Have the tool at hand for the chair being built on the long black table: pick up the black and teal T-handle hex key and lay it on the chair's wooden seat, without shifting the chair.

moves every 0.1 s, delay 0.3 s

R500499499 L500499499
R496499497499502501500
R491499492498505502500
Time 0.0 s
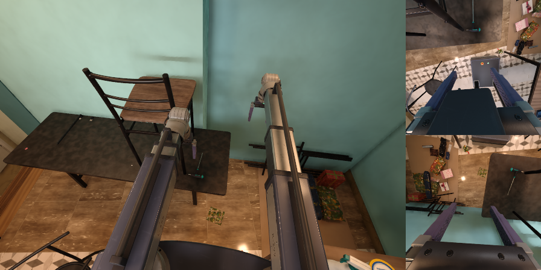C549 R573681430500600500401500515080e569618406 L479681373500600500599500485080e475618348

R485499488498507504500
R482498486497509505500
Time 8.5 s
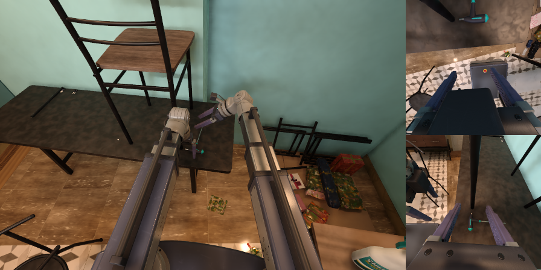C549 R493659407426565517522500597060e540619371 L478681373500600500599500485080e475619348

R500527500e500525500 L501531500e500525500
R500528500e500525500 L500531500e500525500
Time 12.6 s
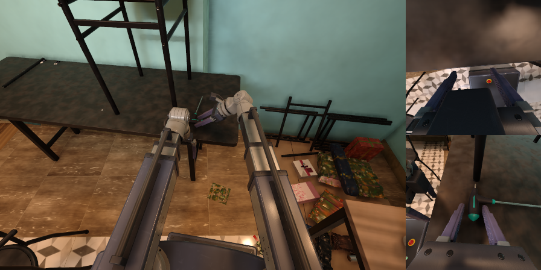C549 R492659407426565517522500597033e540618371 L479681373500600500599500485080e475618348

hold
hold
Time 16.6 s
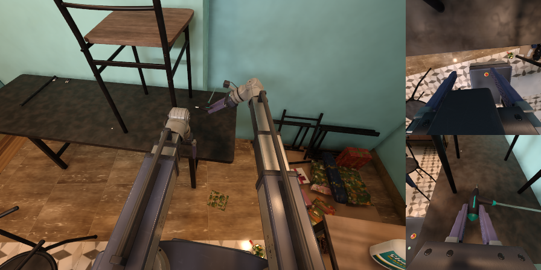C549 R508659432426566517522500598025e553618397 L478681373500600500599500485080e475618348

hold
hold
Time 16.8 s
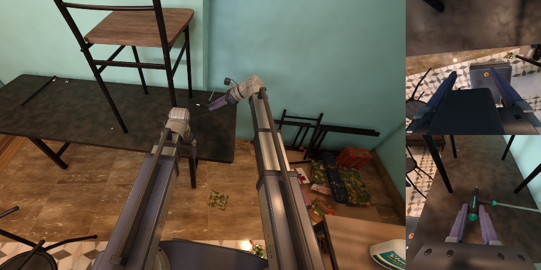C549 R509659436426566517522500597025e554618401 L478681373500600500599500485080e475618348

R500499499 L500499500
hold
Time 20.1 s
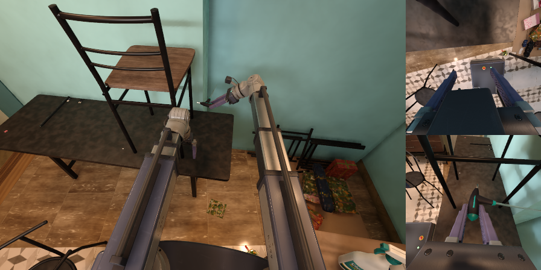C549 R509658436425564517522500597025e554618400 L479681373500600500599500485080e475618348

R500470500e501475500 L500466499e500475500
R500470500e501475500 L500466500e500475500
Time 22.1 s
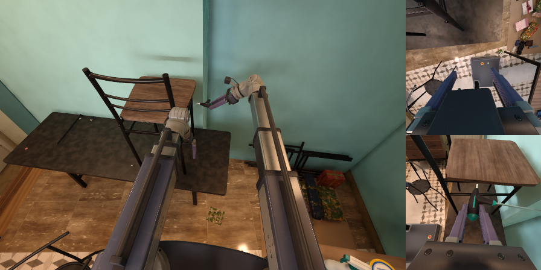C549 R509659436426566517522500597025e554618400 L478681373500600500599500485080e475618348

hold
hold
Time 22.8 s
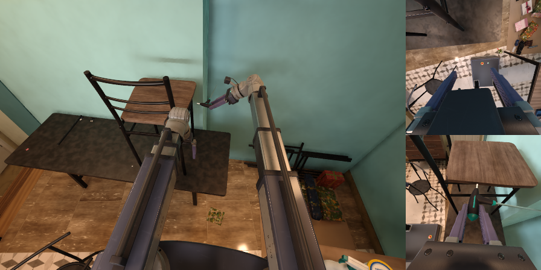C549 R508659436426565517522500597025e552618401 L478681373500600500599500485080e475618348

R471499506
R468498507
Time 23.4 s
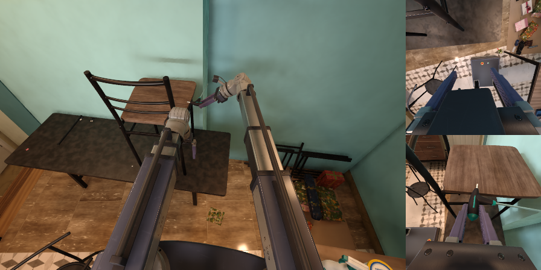C549 R493659440426566517522500597025e538618404 L478681373500600500599500485080e475618348

R463498507
R463499507
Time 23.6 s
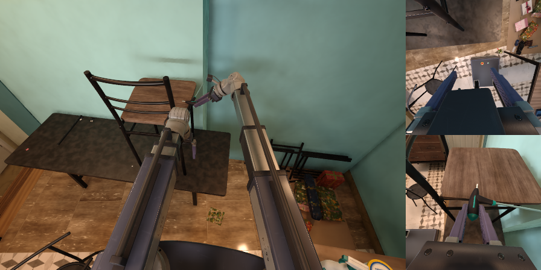C549 R488659441426565517522500597025e536618405 L478681373500600500599500485080e475618348

R463499506
R463498506
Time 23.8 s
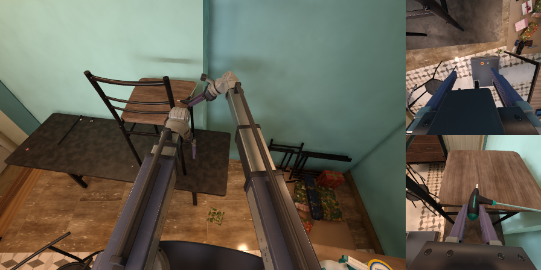C549 R481659442426565517522500597025e530618407 L478681373500600500599500485080e475618348

R465498507
R467498507
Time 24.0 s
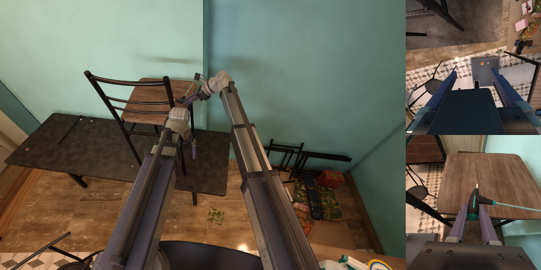C549 R472659444426566517522500597025e520618409 L478681373500600500599500485080e475618348

R469498506
R472498505
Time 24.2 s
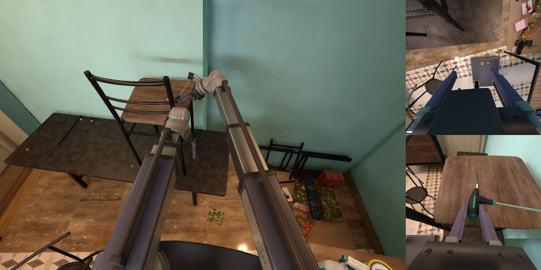C549 R465659445426566517522500597025e514618411 L478681373500600500599500485080e475618348

R475498504
R479498504
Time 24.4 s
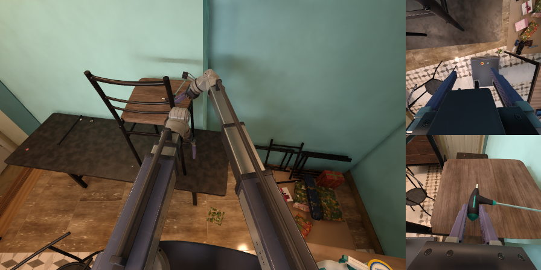C549 R459659447426566517522500597025e509618412 L478681373500600500599500485080e475618348

R484498503
R490498501
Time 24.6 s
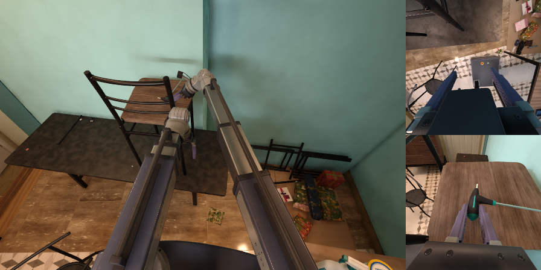C549 R453659448426565517522500597025e504618413 L478681373500600500599500485080e475618348

hold
hold
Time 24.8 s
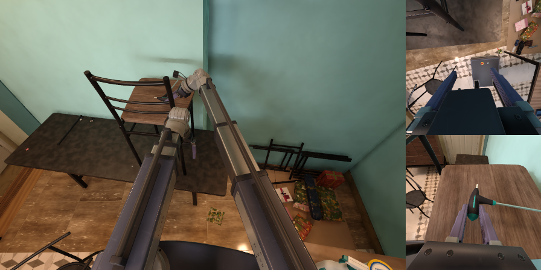C549 R450659449426565517522500597025e503618414 L479681373500600500599500485080e475618348

hold
hold
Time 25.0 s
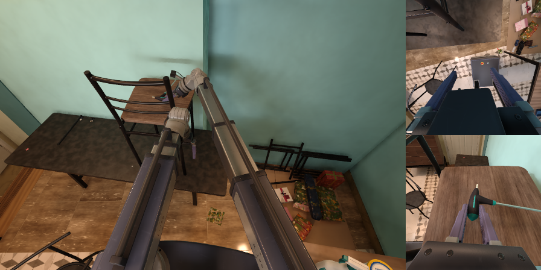C549 R448659449426565517522500597025e500618414 L479681373500600500599500485080e475618348

hold
R501501500 L501501499
R501508500e500509500 L501508499e500509500
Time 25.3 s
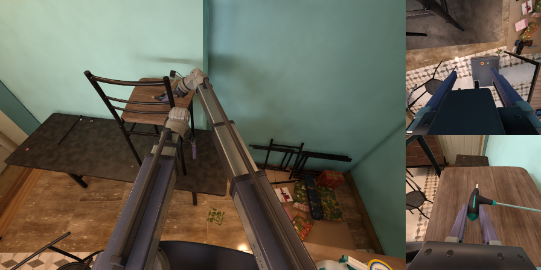C549 R448659449426565517522500597025e500618414 L478681373500600500599500485080e475618348

R501516499e500518500 L501517499e500518500
R500523499e500523499 L501523500e500523500
R500523499e500524499 L500523500e500524500
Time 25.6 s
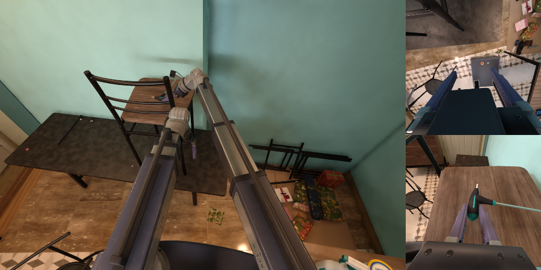C549 R448659449426566517522500597025e500618414 L479681373500600500599500485080e475618348

R500517499e500519500 L500518499e500519500
R501508499
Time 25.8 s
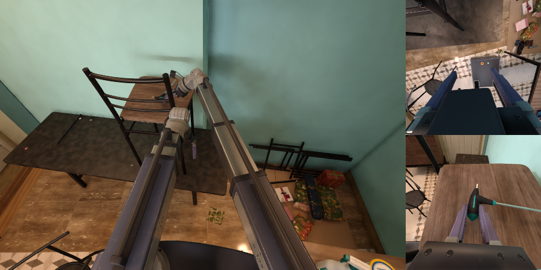C549 R448659449426565517522500597025e500618414 L479681373500600500599500485080e475618348

hold
hold
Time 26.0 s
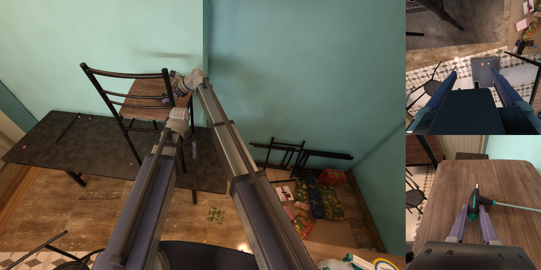C549 R448659449426566517522500597025e500618414 L479681373500600500599500485080e475618348

hold
L501499500
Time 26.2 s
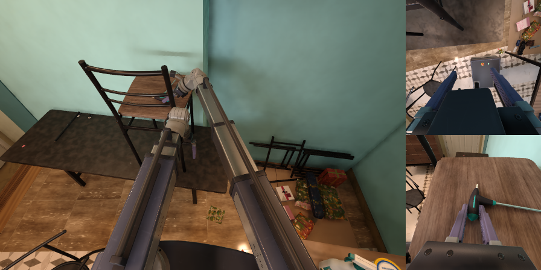C549 R448659449426566517522500597025e500618414 L479681373500600500599500485080e475618348

hold
hold
R501500499500500500500
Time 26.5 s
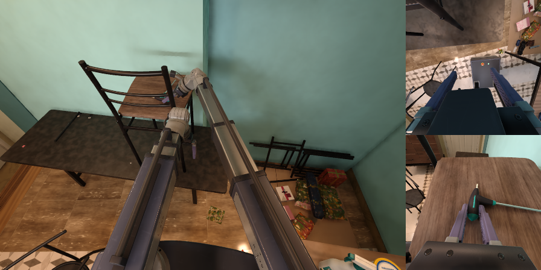C549 R448659449427566517522500597025e500618414 L479681373500600500599500485080e475618348

R501500499500500499500
hold
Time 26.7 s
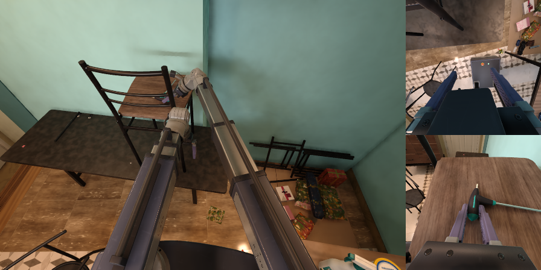C549 R448659449427566517522500597025e500618414 L479681373500600500599500485080e475618348

hold
R500499499500500500523
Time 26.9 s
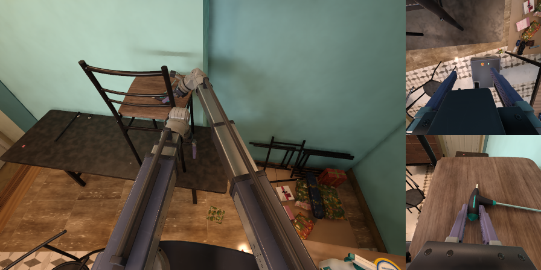C549 R448659449427566517522500597025e500618414 L479681373500600500599500485080e475618348

hold
hold
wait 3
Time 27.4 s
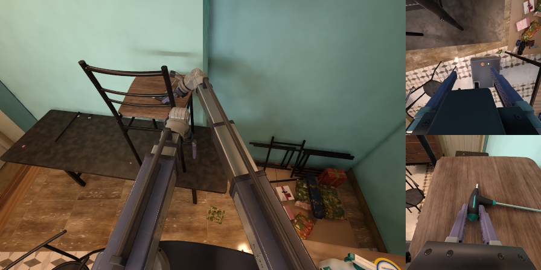C549 R448659449427566517522500597025e500618414 L479681373500600500599500485080e475618348

hold
hold
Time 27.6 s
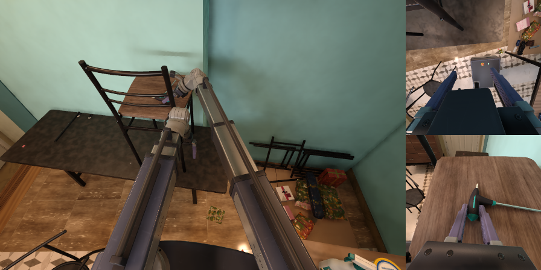C549 R448660449427566517522500597036e500618414 L479681373500600500599500485080e475618348

R502498499500500501500
R505492498501500504500
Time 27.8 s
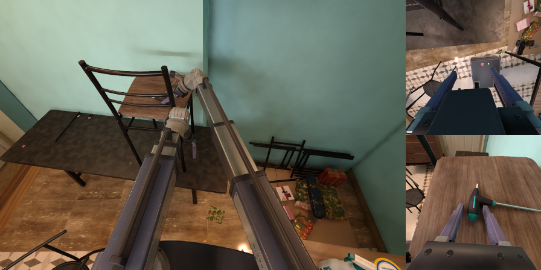C549 R448660449427566517522500597048e500618414 L479681373500600500599500485080e475618348

R510487497502500507500
R514484496502500509500
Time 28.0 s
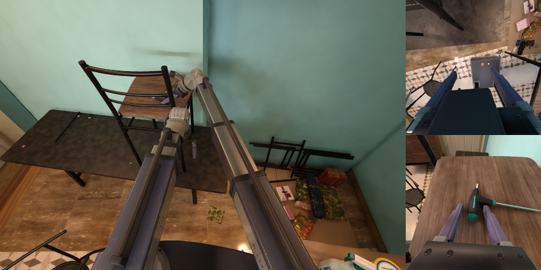C549 R448659449427566517522500597048e500618414 L479681373500600500599500485080e475618348

R517484496502500509508
R521485495502500508500
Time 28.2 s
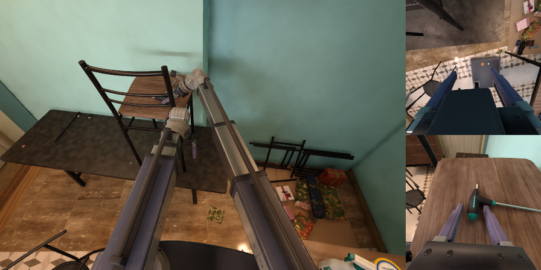C549 R449658449425564517522500597048e501618414 L479681373500600500599500485080e475618348

R524486494502500507516
R527487493501500506500
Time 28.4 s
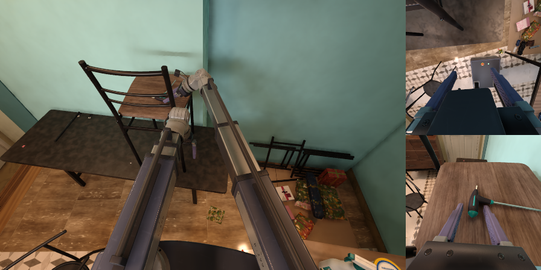C549 R451655448422560518522500597048e505618413 L479681373500600500599500485080e475618348

R529489492501500506518
R531490492501500505500
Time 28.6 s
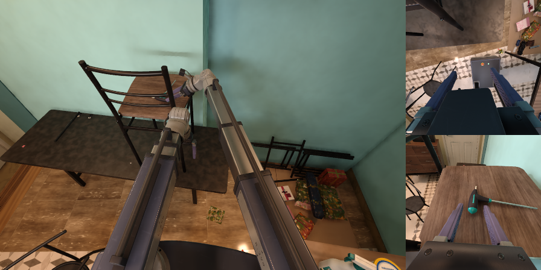C549 R457652447418555519523500597054e513618411 L479681373500600500599500485080e475618348

R533492492501500504508
R534494491
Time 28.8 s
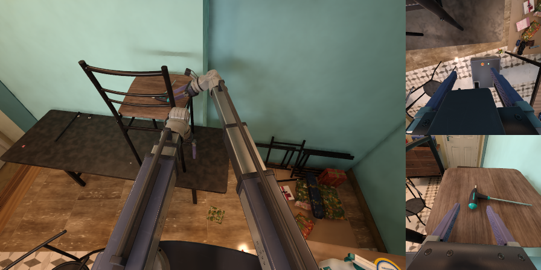C549 R462650446416551519523500597072e518618409 L479681373500600500599500485080e475618348

R535495491501500502500
R534496491
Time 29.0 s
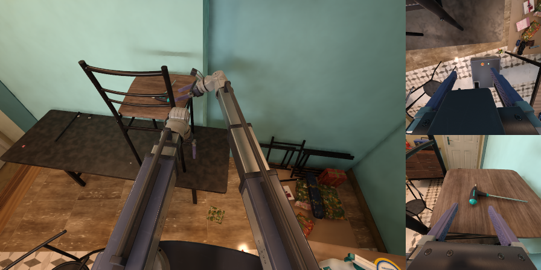C549 R468649445415549520523500597080e524618407 L479681373500600500599500485080e475618348

R533497492500500501500
R532498493
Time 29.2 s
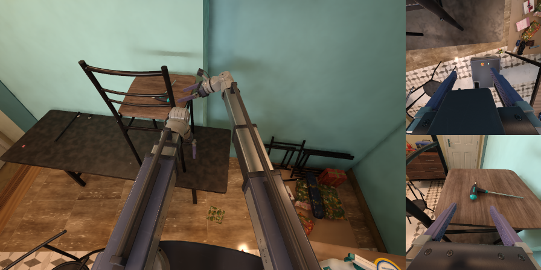C549 R475648443414548520523500597080e530618405 L479681373500600500599500485080e475618348

R531499493
R530499494
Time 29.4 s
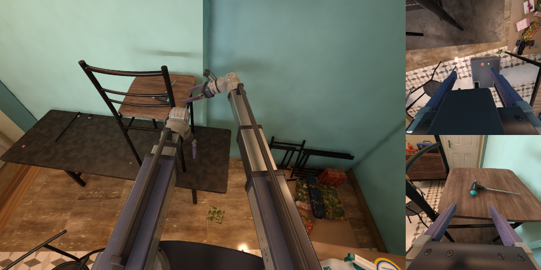C549 R481648442414547520523500597080e536618404 L479681373500600500599500485080e475618348

R527499494
R525499494
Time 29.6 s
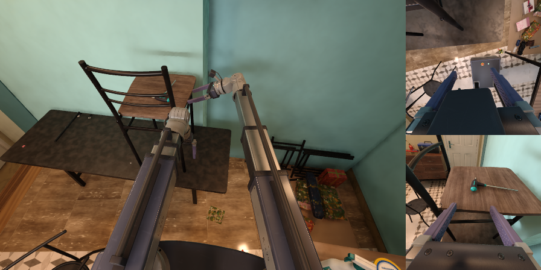C549 R487648440414547520523500597080e541618403 L479681373500600500599500485080e475618348

R521499494
R517499495
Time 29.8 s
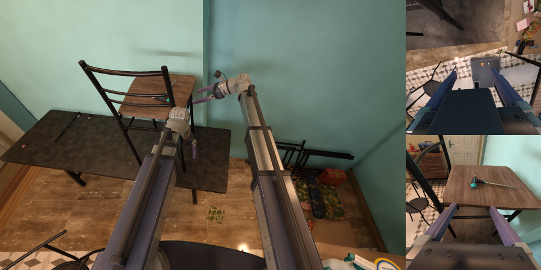C549 R491648440414547520523500597080e544618402 L479681373500600500599500485080e475618348

R512499496
R507499497
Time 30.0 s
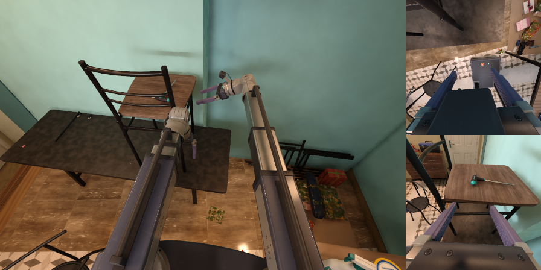C549 R497648438414547520523500597080e550618401 L479681373500600500599500485080e475618348

hold
hold
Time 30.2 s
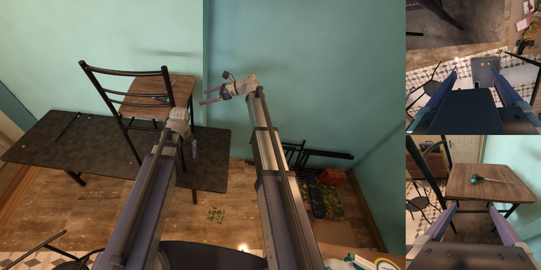C549 R499647438414547520523500597080e551618400 L479681373500600500599500485080e475618348

hold
hold
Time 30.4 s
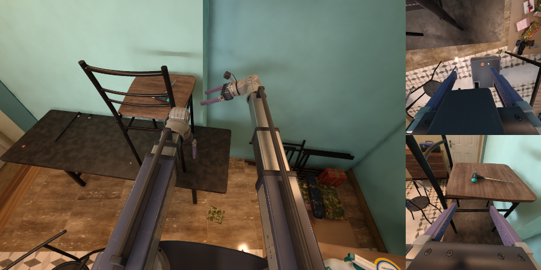C549 R500647437414547520523500597080e552618400 L479681373500600500599500485080e475618348

hold
hold
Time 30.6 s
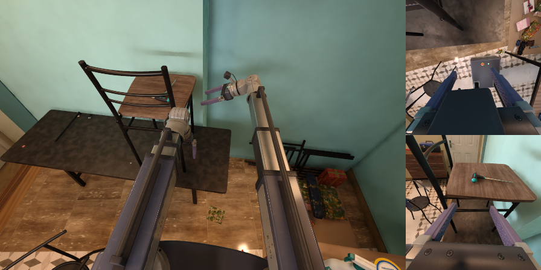C549 R500648437414547520523500597080e552618400 L479681373500600500599500485080e475618348

hold
hold
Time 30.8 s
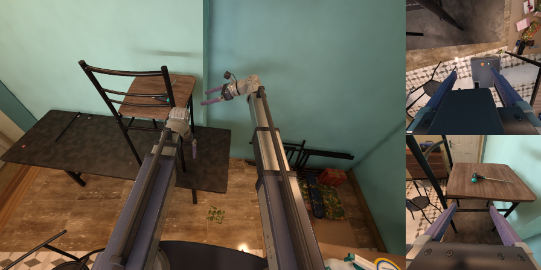C549 R500648437414547520523500597080e552618400 L479681373500600500599500485080e475618348

hold
hold
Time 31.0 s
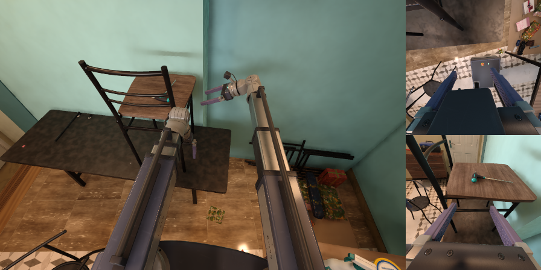C549 R500648437414547520523500597080e552618400 L479681373500600500599500485080e475618348

hold
